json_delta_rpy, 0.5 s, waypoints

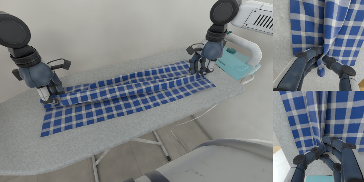R 494 -444 908, -9 0 -100, 99 -7 -9, 0, tips 0 6 141, 23 18 145, 0 23 147, -23 -1 143. L 588 130 907, -7 0 -100, -99 7 7, 0, tips 0 17 142, 23 8 143, 0 0 147, -23 -6 144. Camera 216 -30 1262, 61 -26 -75, -38 -92 0

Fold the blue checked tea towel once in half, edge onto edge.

{"right": {"position": {"x": -30.0, "y": 2.3, "z": -3.1}, "rotation": {"roll": 0.1, "pitch": -4.4, "yaw": 0.1}, "thumb": {"thumb_x": 0.0, "thumb_y": 6.6, "thumb_z": -4.1}, "index": {"index_x": 0.0, "index_y": 0.4, "index_z": -0.1}, "middle": {"middle_x": 0.0, "middle_y": -11.9, "middle_z": -3.2}, "ring": {"ring_x": 0.0, "ring_y": 0.8, "ring_z": 0.0}}, "left": {"position": {"x": -32.0, "y": 2.2, "z": -1.8}, "rotation": {"roll": -0.3, "pitch": -3.9, "yaw": 0.0}, "thumb": {"thumb_x": 0.0, "thumb_y": -9.4, "thumb_z": -3.8}, "index": {"index_x": 0.0, "index_y": 2.2, "index_z": -0.9}, "middle": {"middle_x": 0.0, "middle_y": 9.5, "middle_z": -5.5}, "ring": {"ring_x": 0.0, "ring_y": -0.3, "ring_z": -0.1}}}
